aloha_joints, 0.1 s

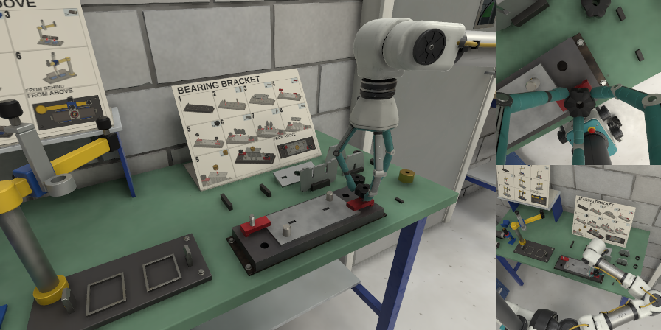R joints 89 56 -80 130 91 -97 -133, 482 -199 891, -1 -1 -100, -89 -46 2, 35, tips 0 -22 199, 21 13 199, -22 13 199. Torso joints 280. Base. Camera 142 244 1225, 80 -39 -46, -47 -88 -6
[1.559, 0.978, -1.394, 2.274, 1.584, -1.696, -2.324, 0.20, 0.000, -0.022, 0.199, 0.021, 0.013, 0.199, -0.022, 0.013, 0.199, 0.280, 0.000, 0.000, 0.000]

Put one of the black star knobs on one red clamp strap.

[1.547, 0.978, -1.401, 2.273, 1.568, -1.687, -2.327, 0.12, 0.000, -0.013, 0.197, 0.006, 0.007, 0.195, -0.006, 0.006, 0.194, 0.280, 0.000, 0.000, 0.000]
